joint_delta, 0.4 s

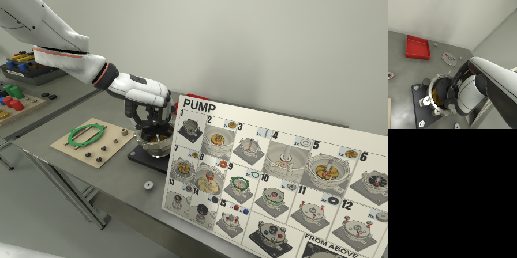R joints -15 9 129 -72 54 104, 540 -8 985, 3 -3 -100, 50 -87 4, 5, tips 25 46 155, 26 81 158, 9 64 89, -15 61 79, -31 59 72. Torso joints 586. Camera 136 -216 1321, 76 17 -63, 18 -98 -5

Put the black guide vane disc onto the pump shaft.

R501508502493493515495t501515493i503485492m500500500r500500500l501500500
